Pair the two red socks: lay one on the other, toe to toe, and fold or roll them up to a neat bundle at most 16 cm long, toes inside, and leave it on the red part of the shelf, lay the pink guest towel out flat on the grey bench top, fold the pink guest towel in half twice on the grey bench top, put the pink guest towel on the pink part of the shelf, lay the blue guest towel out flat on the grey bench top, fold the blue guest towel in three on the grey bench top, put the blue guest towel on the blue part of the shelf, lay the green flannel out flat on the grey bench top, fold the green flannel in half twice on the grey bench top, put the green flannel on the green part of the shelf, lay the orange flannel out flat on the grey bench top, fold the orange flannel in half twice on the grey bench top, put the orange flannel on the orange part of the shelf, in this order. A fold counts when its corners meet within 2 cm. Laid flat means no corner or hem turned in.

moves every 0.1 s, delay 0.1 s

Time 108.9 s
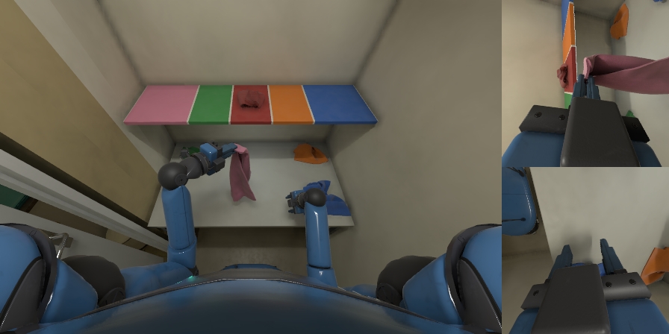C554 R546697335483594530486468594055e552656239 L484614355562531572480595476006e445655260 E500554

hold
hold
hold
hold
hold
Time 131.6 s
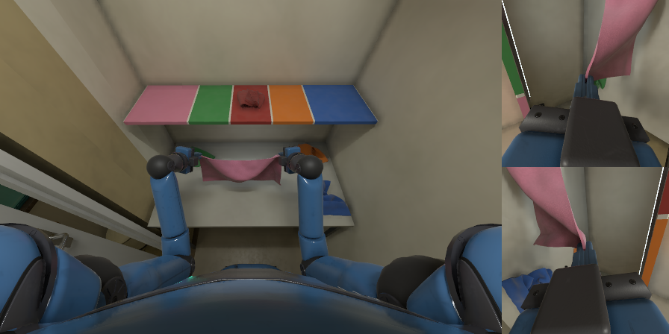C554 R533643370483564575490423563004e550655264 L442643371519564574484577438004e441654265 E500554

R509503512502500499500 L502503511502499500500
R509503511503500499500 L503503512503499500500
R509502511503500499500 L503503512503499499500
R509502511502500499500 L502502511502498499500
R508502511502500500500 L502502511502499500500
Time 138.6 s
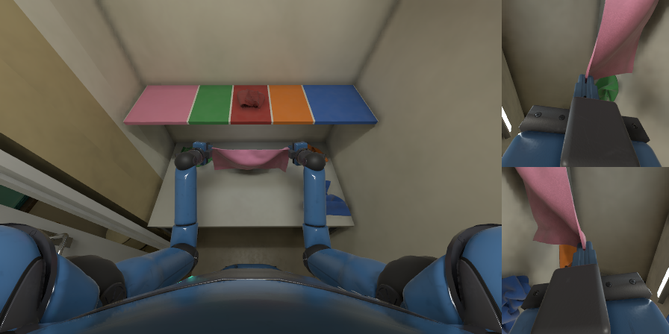C554 R548656389488557581492418556004e553654268 L448656390514557581490582444004e443654269 E500554

R500507477499501500500 L500507476498498500500
R500508477498501499500 L500507476
R500509478498501499500 L500509478499499500500
R500510479498501500500 L500511480498499500500
R500511480499501500500 L501513481
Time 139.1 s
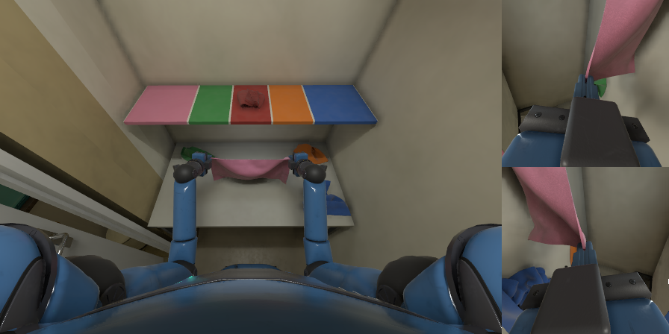C554 R548661377490559580492420559004e552656256 L448661378512559580492580441004e444656257 E500554

R500512481499501500500 L501513481499499500500
R500513481499502500500 L501513480499498500500
R500514480 L500514480
R500515479499501500500 L499515480499499500500
R500516479498501500500 L499516481498499500500
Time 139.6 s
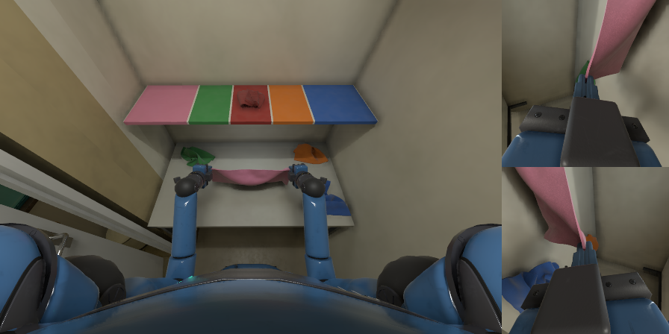C554 R548668366492561579494421561004e552656244 L448669368510561579493579440004e444656245 E500554

R500518481 L500516481
R500518482499501500500 L501517481499499501500
R500518481 L501518480
R501519480499501500500 L500519480499499500500
R501521480 L499521479
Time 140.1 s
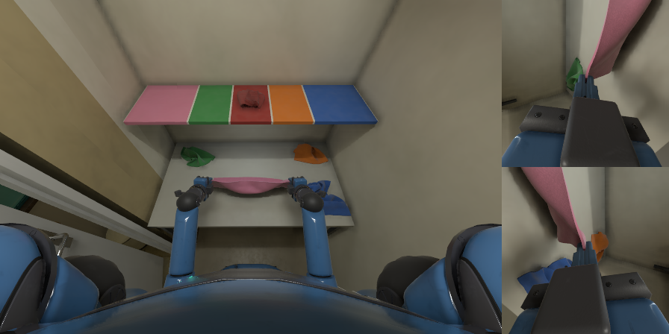C554 R548678356493563578495422562004e552655231 L448679357508563577493578438004e444655232 E500554

R500521481499501500500 L499522480
R499521481 L499522481499499500500
R499521481 L499522482
R500522482499501500500 L500522482499499500500
R500523483 L500521483
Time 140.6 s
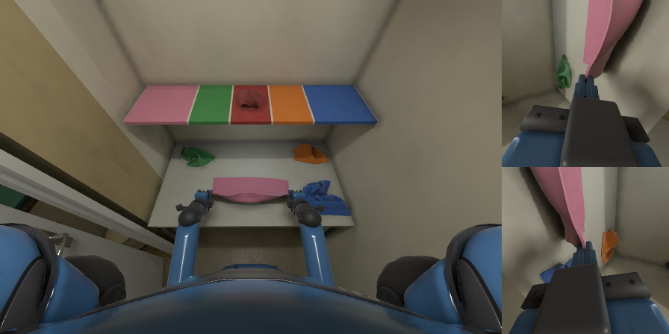C554 R548690345495564577495423564004e553652220 L448691347507564577494577437004e444652221 E500554

R500522484 L500522484499499500500
R500520485499501500500 L500521484
R500519486 L501520485
R500519485499501500500 L501519486499499500500
R499517487 L500518486
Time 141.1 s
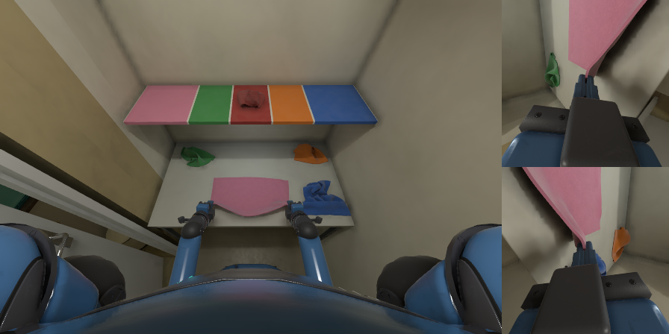C554 R547701337496565576496424564004e554650214 L448702338506565576495576436004e444650215 E500554

R499517488499500500500 L500517486499500500500
R499517488499500500500 L500516487499500500500
R500517488499501500500 L500516488499499500500
R500516489498501500500 L500516488
R500515489 L500515489499500500500
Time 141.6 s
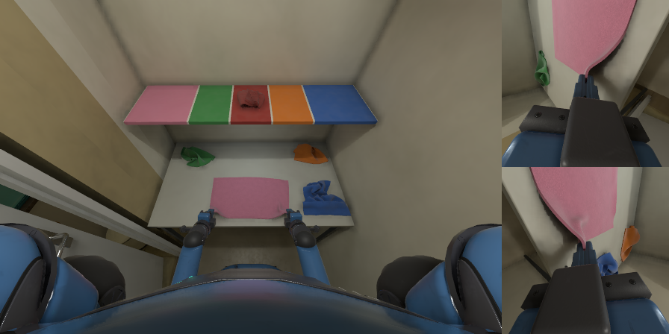C554 R547711331497566575497425566004e555649210 L448711331505566575496575434004e443649211 E500554

R500514490 L500514491499500500500
R499512491499500500500 L500512492499499500500
R499509493 L500509494
R500506495 L500507496499500500500
R500504498 L500504498
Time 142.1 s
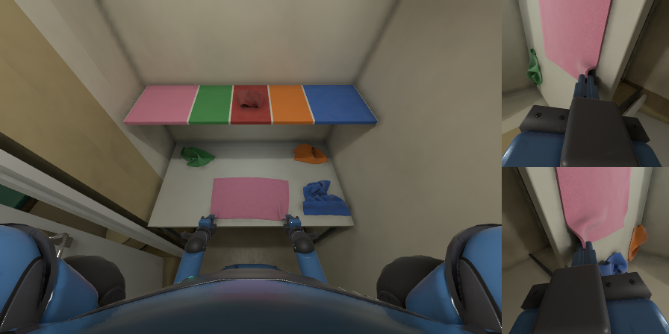C554 R547717326497567574497426567004e555648209 L448718327505567574496574433004e443648210 E500554

hold
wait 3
R500499500
hold
hold
hold
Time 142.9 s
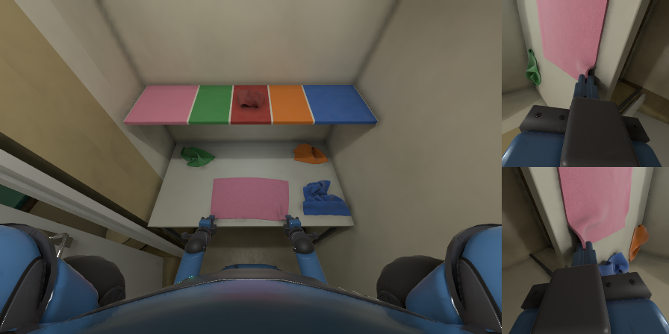C554 R547717326497567574497426567004e555648209 L448718327505567574496574433004e443648210 E500554

R502500500500501500490 L499500499500499500490
R503500499
R504501498499501500500 L498499499
R506501498499502500500 L497499498499499500500
R507501497 L497500497499498500500
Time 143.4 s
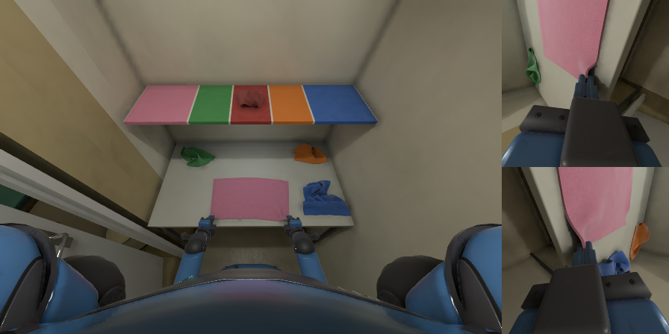C554 R549717326498568574498426568003e554648209 L447718327504567574497574433003e443648209 E500554

R507501497499502500500 L498500497499498500500
R506501497499502500500 L498500498499498500500
R506501498499502500500 L497500498499498500500
R505501498
R504501499500501500500 L499500499500499500500
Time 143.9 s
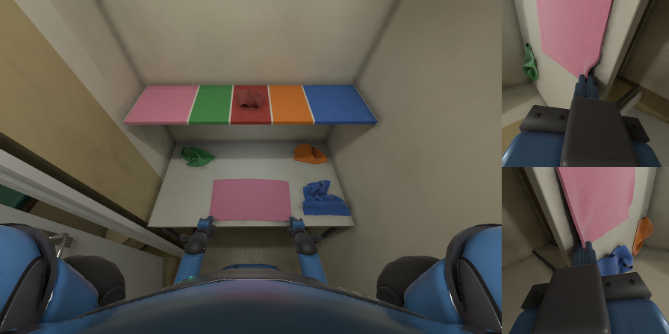C554 R552718324500568573500427568003e552647208 L446718325502568573499573432003e443648208 E500554

hold
hold
hold
hold
R500499501499500500509 L500499500
R500499501499500500515 L500499501499500500515
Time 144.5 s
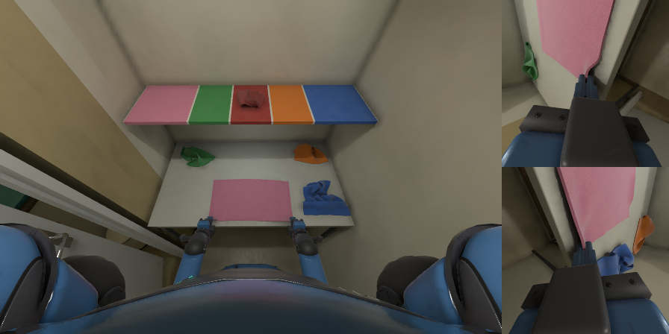C554 R552718324501569573500427569003e552647208 L446718325501568573499573432003e443647208 E500554

R500499501499500500505 L499499502499500500506
R500499501499500500508 L499499502499500500509
R500498502499500500500 L499498502498500500500
R499498501498500500505
R500498500 L500498501499499500500
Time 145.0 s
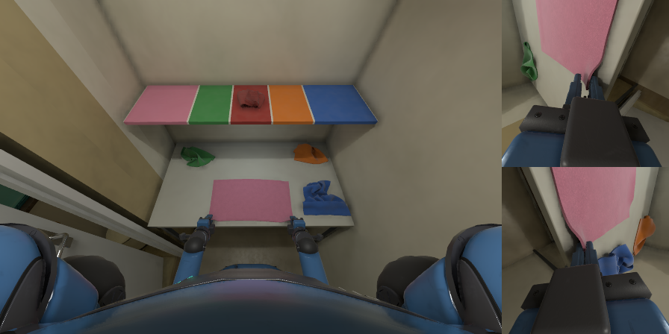C554 R552717325501570571500429570014e552648209 L446717326501570571499571430012e443648209 E500554

R500498499498500500504 L500498499498499500506
R500498493497500500500 L501498493497500500500
R500498487496500500500 L501498487496500500500
R500497483495501500500 L500497483495500500500
R500496483495500500507 L499496483495500500507
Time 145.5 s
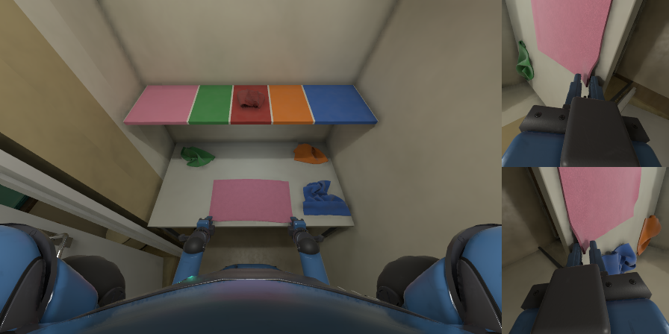C554 R552716320501575567501433575018e553646205 L446716322501574567500567426018e443647206 E500554

R500494489493500500500 L500494489493500500500
R500490497491500500506 L500490497491500500507
R500483503490500500500 L500483503490500500500
R500477507489500500506 L500477507489500500505
R500472510489500500500 L500472510489500500500
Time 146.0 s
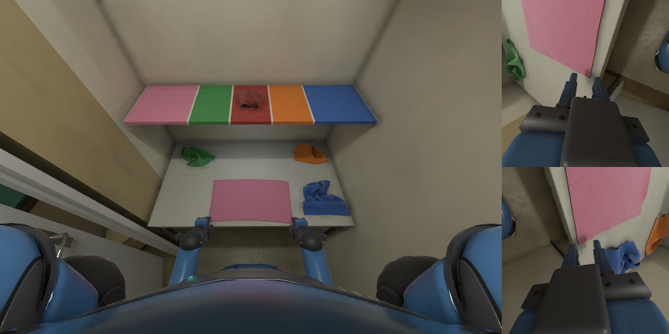C554 R552709318501585553500447585037e552648208 L446708320501584554500554416037e443648209 E500554

R500471512490500500503 L501469512490500500503
R501474512492500500500 L501472511492500500500
R501479511494500500500 L500479509494500500500
R500488506 L500489506
R500496502 L500497502499500500500
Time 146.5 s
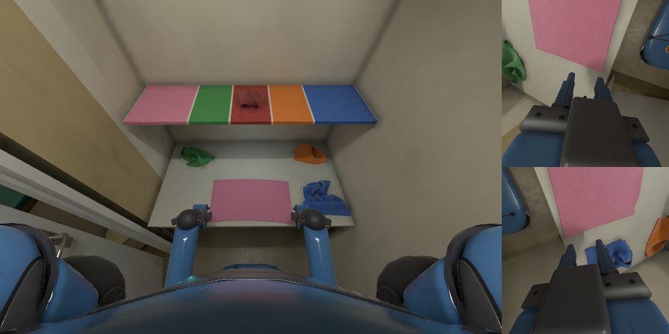C554 R552697324501591542501458591040e552652219 L446696325501591542500542409040e443652220 E500554

hold
hold
R499500510498500500504 L500500512498500500504
R498501522496500500503 L501502525496500500500
R498503534494500500500 L501505537494500500500
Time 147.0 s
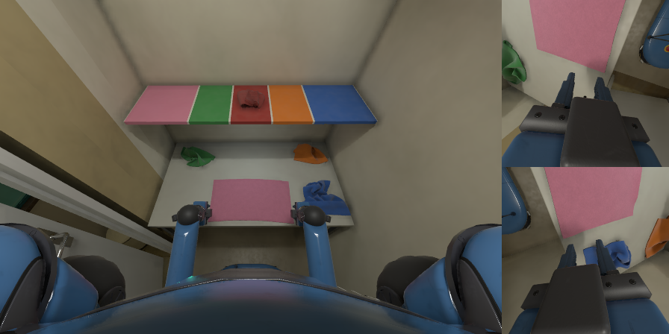C554 R552697329501592540501460592040e552654227 L446696331501592540500540408040e444654229 E500554

R498505541493500500506 L501507544493500500505
R498506545492500500500 L501507547492500500500
R499507544491500500505 L502507546491500500503
R500509539491500501500 L502507543491500500500
R501510535491500501503 L501509540491500500500
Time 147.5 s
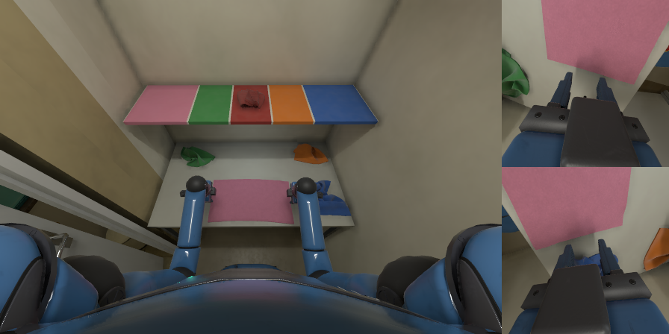C554 R552701351500597525501475597048e552656257 L447701354500597525499525403048e445655260 E500554

R501510531491500500500 L500511535492500500500
R501510529492500500500 L499512531492500500504
R501511526492500500500 L500512528492500500500
R501512523493500500500 L501513525493500500500
R501514520494500500500 L501516521493500500500
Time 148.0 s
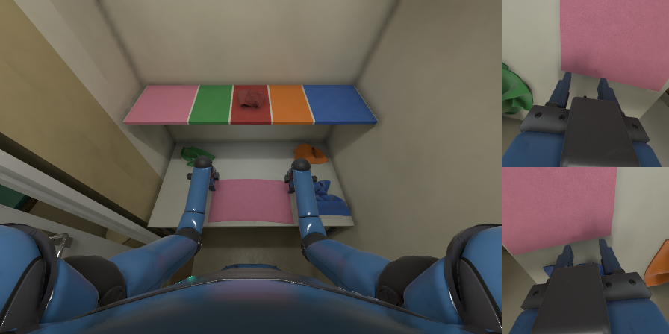C554 R552707366500600509501491600051e552649281 L447708371500600509499509400052e445648286 E500554

R501516518494500500504 L500518517494500500500
R501517513494500500500 L499517512495500500500
R500516508496500500500 L499516507496500500500
R500514503498500500500 L500514503498500500500
R499512501500500500504 L500512500
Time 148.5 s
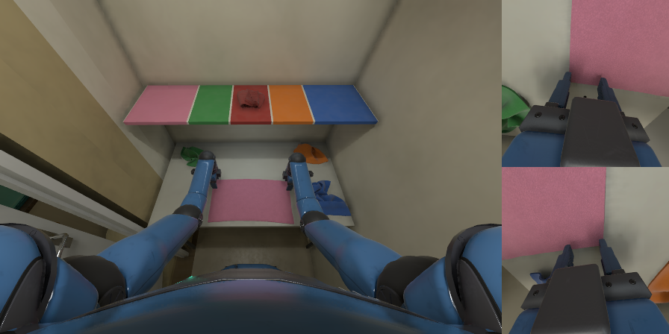C554 R553717373500600499501501600055e552643294 L447717377500600499499499400052e445640299 E500554

R500510500501500500497 L500510499
R500508499 L500508500
R500506500 L500505501
R499504500500500500507 L500504500
R499503500 L500505500
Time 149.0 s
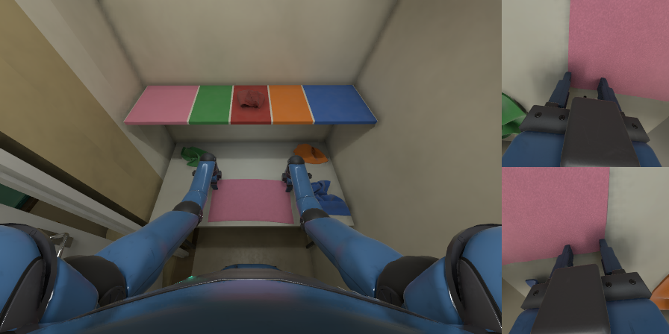C554 R552720374500600500501500600052e552642296 L447721378500600500499500400052e445639302 E500554

hold
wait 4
R500503499499500500493 L500505498500500500493
R500503497499500500490 L500504496500500500490
R500502496500500500490 L500504495500500500490
R500502496500500500490 L500504495500500500490
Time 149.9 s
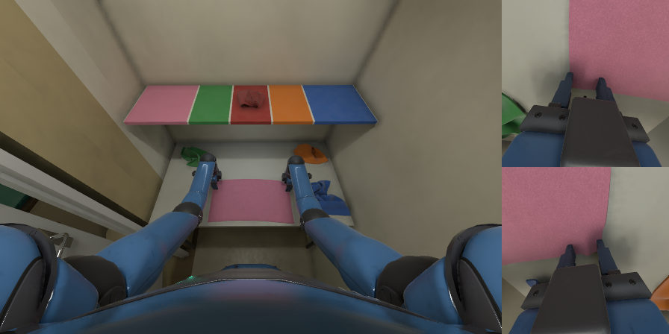C554 R552720372500600500501500600042e552643295 L447720377500600500499500400042e445640300 E500554

R500503495500500500490 L499504494499500500490
R500502495500500500490 L499504494499500500490
R500502495 L500504495
R500502496499500499493 L500504495500500500490
R499502495 L500504494
